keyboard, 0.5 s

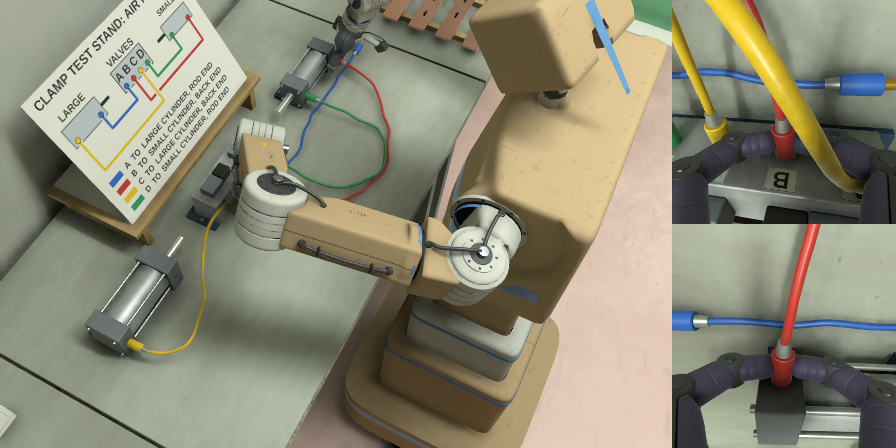R 13 1223 1161, -26 96 12, -44 -1 -90, 9, tips 0 -14 129, 0 12 130. L -175 1221 800, -19 94 29, -48 18 -86, 8, tips 0 13 130, 0 -12 131. Base. Camera 1254, 1 86 51, 100 -1 0

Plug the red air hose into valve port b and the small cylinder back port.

R> d2 r15 s1 z24 thumb 0 -17 5 index 0 22 5 L> d3 r17 s2 z16 thumb 0 23 11 index 0 -32 18
